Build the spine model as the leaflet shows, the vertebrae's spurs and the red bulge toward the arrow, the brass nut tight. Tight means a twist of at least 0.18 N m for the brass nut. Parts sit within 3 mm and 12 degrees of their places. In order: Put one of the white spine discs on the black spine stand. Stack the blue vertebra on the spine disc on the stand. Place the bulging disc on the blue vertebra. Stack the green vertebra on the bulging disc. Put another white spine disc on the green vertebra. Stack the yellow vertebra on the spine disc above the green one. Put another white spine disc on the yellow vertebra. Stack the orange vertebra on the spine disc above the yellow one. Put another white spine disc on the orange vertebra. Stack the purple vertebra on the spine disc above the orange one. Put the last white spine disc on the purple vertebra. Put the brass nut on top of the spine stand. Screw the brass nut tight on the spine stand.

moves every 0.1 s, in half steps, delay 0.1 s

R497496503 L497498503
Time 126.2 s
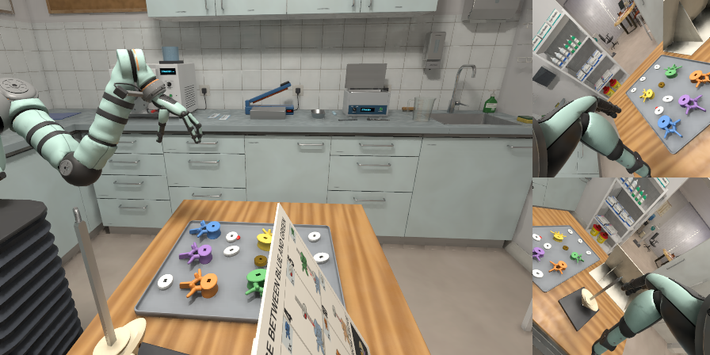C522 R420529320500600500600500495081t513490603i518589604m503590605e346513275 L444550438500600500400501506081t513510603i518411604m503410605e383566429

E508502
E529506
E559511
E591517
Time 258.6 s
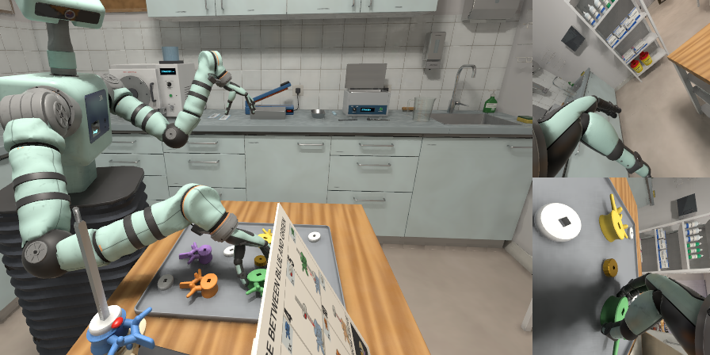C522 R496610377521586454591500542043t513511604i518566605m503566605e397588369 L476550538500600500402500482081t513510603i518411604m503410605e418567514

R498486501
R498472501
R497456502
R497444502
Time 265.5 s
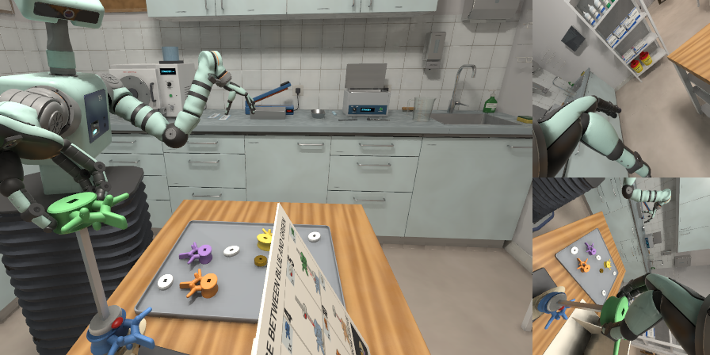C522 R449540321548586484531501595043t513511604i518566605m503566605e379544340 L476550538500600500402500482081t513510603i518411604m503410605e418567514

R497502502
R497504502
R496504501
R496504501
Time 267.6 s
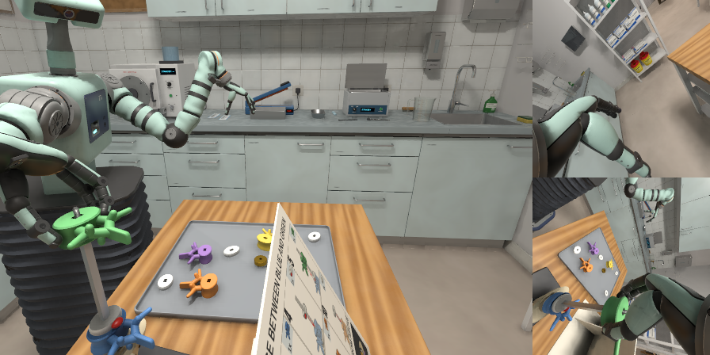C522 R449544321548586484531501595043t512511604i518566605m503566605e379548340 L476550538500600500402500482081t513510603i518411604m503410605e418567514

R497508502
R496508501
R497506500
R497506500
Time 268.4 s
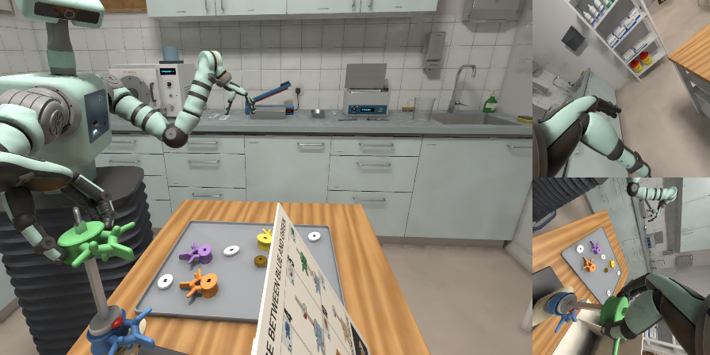C522 R449549321548586484531501595043t513511605i517566605m504566605e379552341 L476550538500600500402500482081t513510603i518411604m503410605e418567514

R497508500
R498508501
R496510501
R496510501
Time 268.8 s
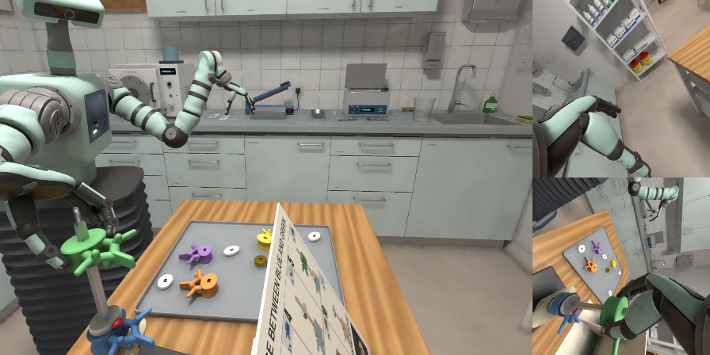C522 R449552321548586484531501595043t513511605i517566605m504566605e378554342 L476550538500600500402500482081t513510603i518411604m503410605e418567514

R496508501
R496508501
R498508501
R497508500
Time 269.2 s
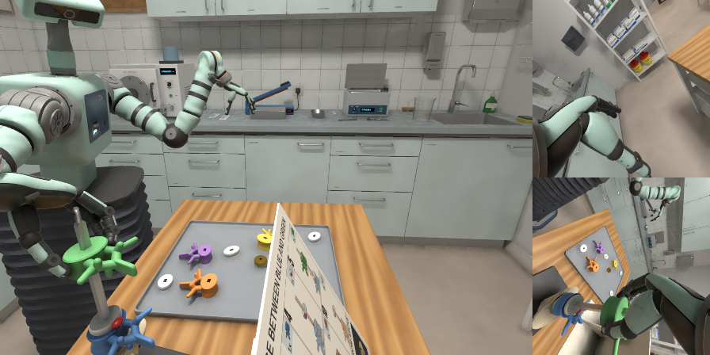C522 R449554321548586484531501595043t513511605i517566605m504566605e378556342 L476550538500600500402500482081t513510603i518411604m503410605e418567514

R496506501
R496508501
R497508500
R496506501
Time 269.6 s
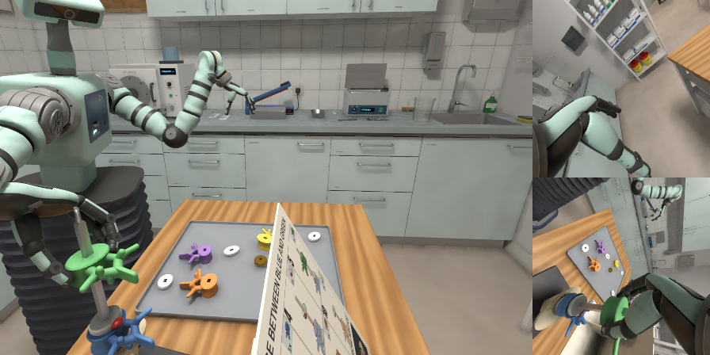C522 R449557321548586484531501595043t513511605i517567605m504566605e378557343 L476550538500600500402500482081t513510603i518411604m503410605e418567514

R496508501
R497508500
R497508500
R496508501
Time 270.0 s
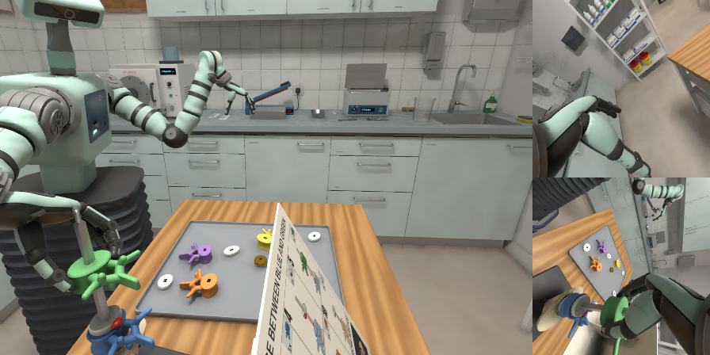C522 R449559321548586484531501595043t513511605i517567605m504566605e378559344 L476550538500600500402500482081t513510603i518411604m503410605e418567514

R496508501
R497508500
R497508500
R496508501e509512505
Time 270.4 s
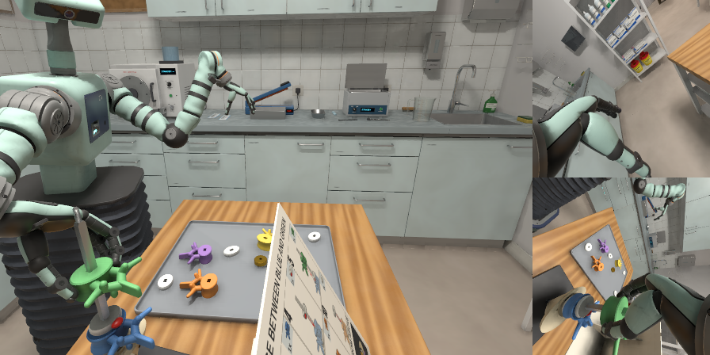C522 R449562321548586484531501595043t513511605i517567605m504566605e378561344 L476550538500600500402500482081t513510603i518411604m503410605e418567514

R496508501
R497508500
R497506500
R496506501
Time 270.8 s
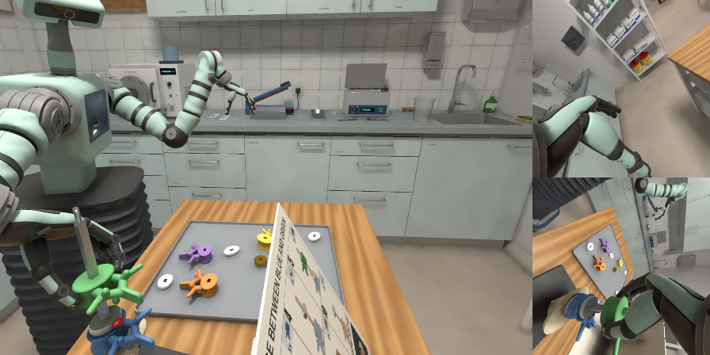C522 R449564321548586484531501595043t513511605i517567605m504566605e379563345 L476550538500600500402500482081t513510603i518411604m503410605e418567514

R496508501
R497510500
R497508500
R496506501
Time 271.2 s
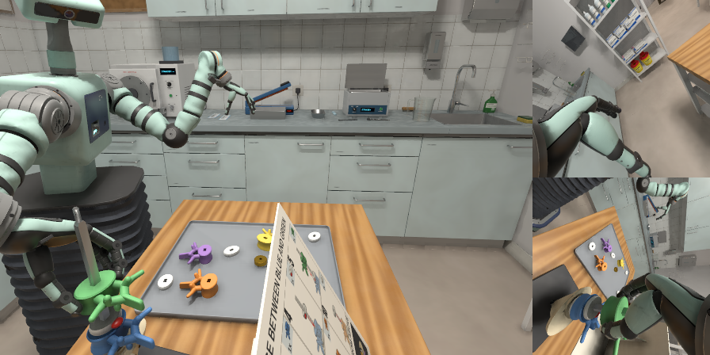C522 R449567321548586484531501595043t513511605i517567605m504566605e379565346 L476550538500600500402500482081t513510603i518411604m503410605e418567514

R496508501
R497508500
R497508500
R496508501
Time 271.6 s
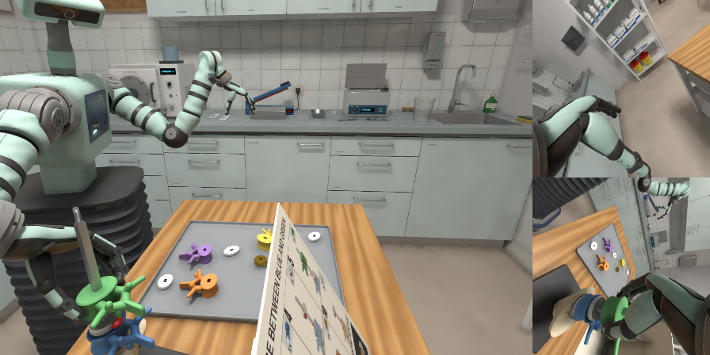C522 R449569321548586484531501595043t513511605i517567605m504566605e379566347 L476550538500600500402500482081t513510603i518411604m503410605e418567514

R497508500
R497508500
R497508500
R497508500
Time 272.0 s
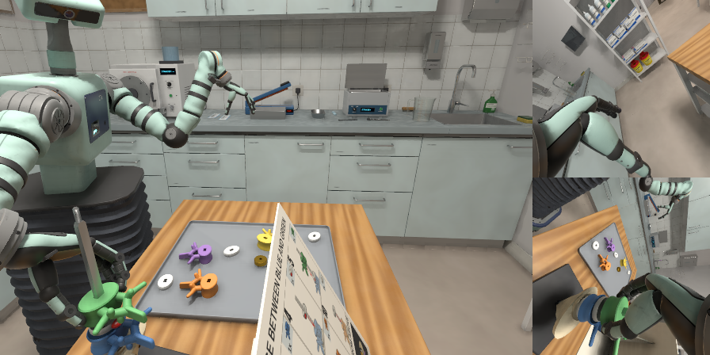C522 R449571321548586484531501595043t513511605i517567605m504566605e379568348 L476550538500600500402500482081t513510603i518411604m503410605e418567514

R497508500
R497504500
R497502500
R497502500
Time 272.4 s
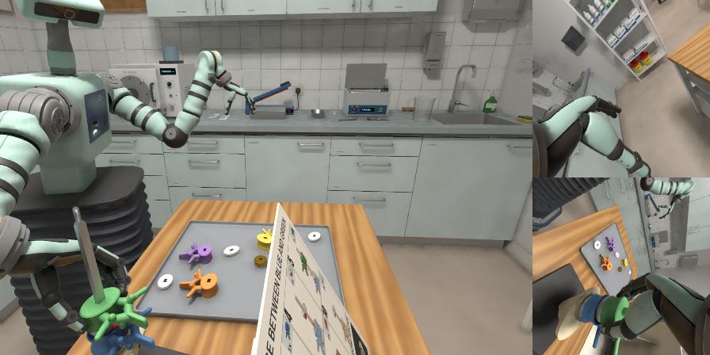C522 R449573321548586484531501595043t513511605i517567605m504566605e379569349 L476550538500600500402500482081t513510603i518411604m503410605e418567514

R497502500
hold
R497496500
hold
hold
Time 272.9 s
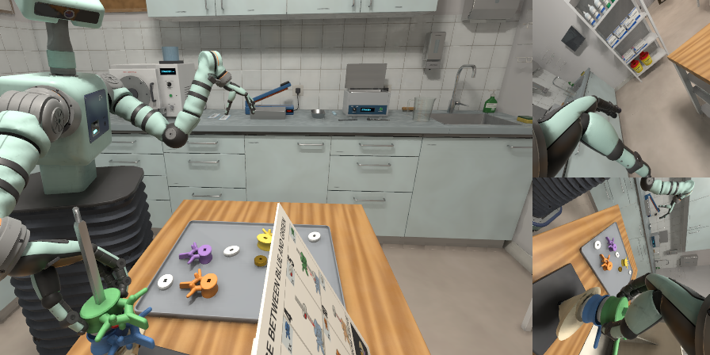C522 R449573321548586484531501595044t513511605i518567605m504567605e379569349 L476550538500600500402500482081t513510603i518411604m503410605e418567514

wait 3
Rt500507499i500495499m500497499
Rt500501500i500499500m500499500
Rt500499500i500501500m500501500
Rt500498500i500501500m500501500
Rt500498500i500502500m500502500
Rt500497500i500502500m500503500
Rt500492500i500508500m500509500
Rt500491500i500510500m500510500
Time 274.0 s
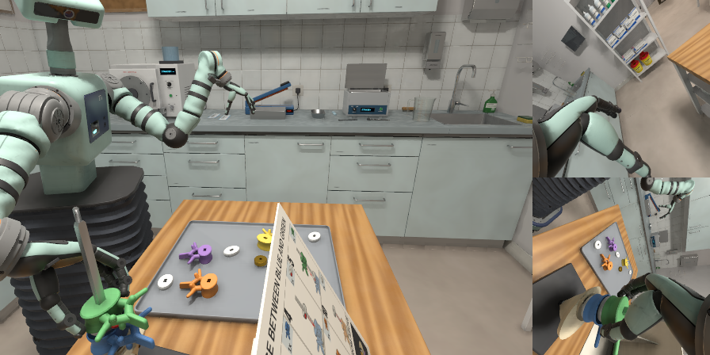C522 R449573320548586484531501595053t513506605i518572605m504572606e379569349 L476550538500600500402500482081t513510603i518411604m503410605e418567514

R497496502i500507500
hold
Rm500501500
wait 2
R490486503
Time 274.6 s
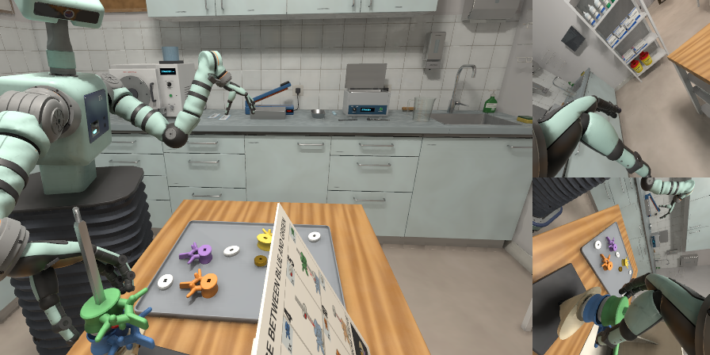C522 R449573320548586484531501595067t513499605i518579605m503580606e379569349 L476550538500600500402500482081t513510603i518411604m503410605e418567514

R482472506
R479456509501502502500
R477442513504506502500
R479426516510510503500
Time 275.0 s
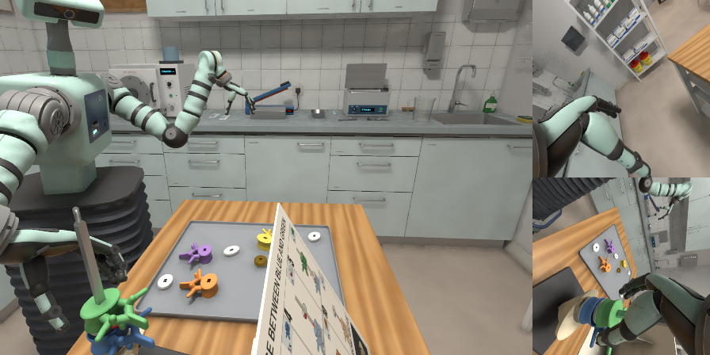C522 R446567321547587484532501595068t513499605i518579606m503580606e374564346 L476550538500600500402500482081t513510603i518411604m503410605e418567514

R483414518514512505500e484446477
R485408517515514506500e488442479
R489408519515516506500
R494412525518518507500
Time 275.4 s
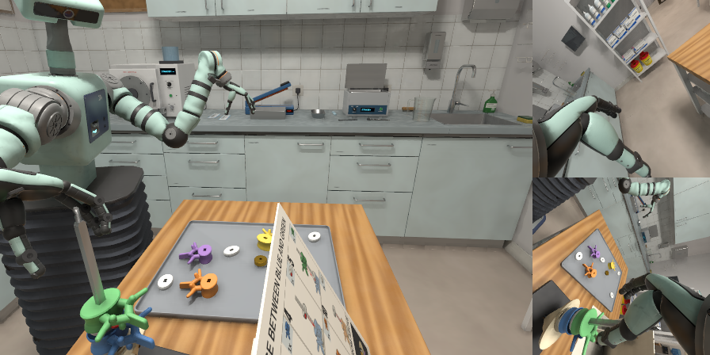C522 R442548325542590488542493591068t513499605i518579605m503580606e370551341 L476550538500600500402500482081t513510603i518411604m503410605e418567514

R500422533519520505500
R517450545519522508500
R535482559519522511500
R545504569519520511500
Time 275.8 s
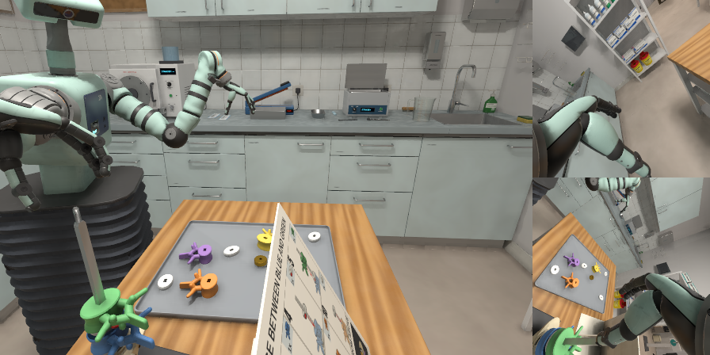C522 R445535334534594494557485581068t513499605i518579605m503580606e370544339 L476550538501600500402500482081t513510603i518411604m503410605e418567515

R549520571519520511500
R550530568517518509500e524522504
R550534568516518508500
R549536566516516508500
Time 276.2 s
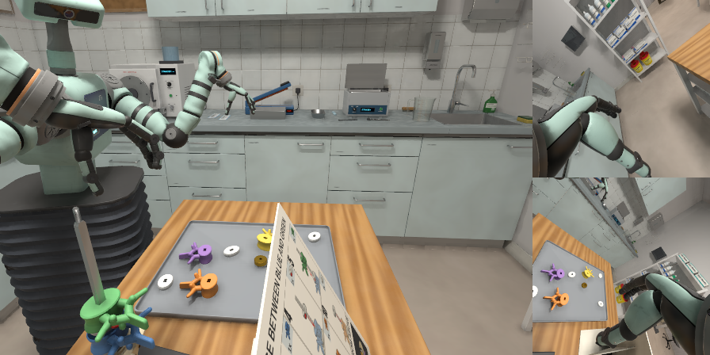C522 R456541349525597502569480569068t513499605i518579605m503580606e375547340 L476550538500600500402500482081t513510603i518411604m503410605e418567514

R547538565516516508500
R547542565516516505500
R550542565516516505500
R550540565516514505500
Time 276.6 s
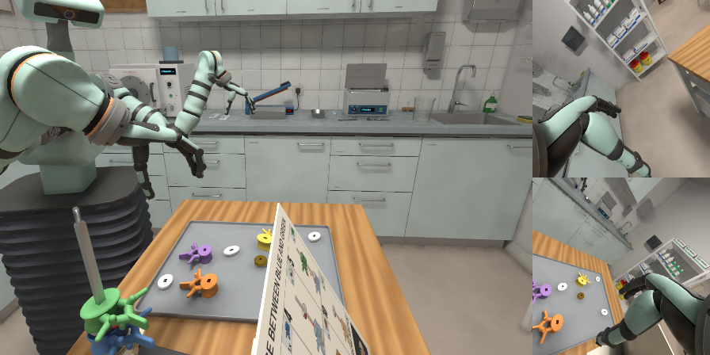C522 R467550363519597511579478557068t513499605i518579605m503580606e380549341 L476550538500600500402500482081t513510603i518411604m503410605e418567514

R549540563515514503500e536522510
R549542563515516503500e538526513
R549544563515518503500
R550542562515518503500
